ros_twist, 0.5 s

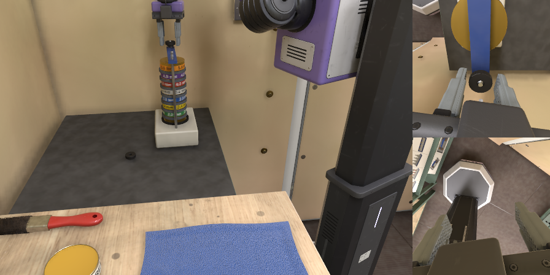R 290 -80 1126, 0 0 -100, 34 -94 0, 94. L 475 311 1092, 0 0 -100, 54 84 0, 42. Base. Camera -528 729 1339, 76 -42 -49, -48 -88 -1

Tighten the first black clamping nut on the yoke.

right_twist: {linear: {x: 0.000, y: 0.000, z: 0.000}, angular: {x: 0.00, y: 0.00, z: 0.00}}
right_gripper: {position: 0.094}
left_twist: {linear: {x: 0.000, y: 0.000, z: 0.000}, angular: {x: 0.00, y: 0.00, z: -0.65}}
left_gripper: {position: 0.020}
cmd_vel: {linear: {x: 0.000, y: 0.000}, angular: {z: 0.000}}
